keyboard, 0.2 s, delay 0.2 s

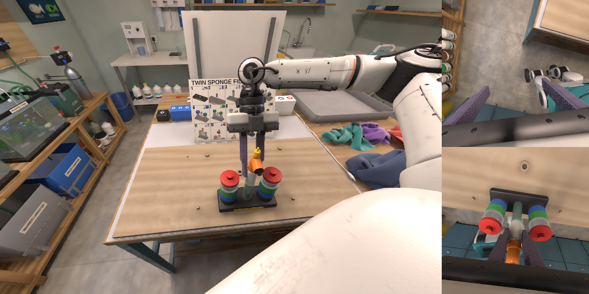R 89 351 262, 5 87 -50, 99 0 10, 30. L -371 246 -102, 0 100 0, 88 0 48, 128. Base. Head -29 44. Camera 1375, 0 70 72, 100 0 0

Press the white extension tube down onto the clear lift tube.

R> r4 x30
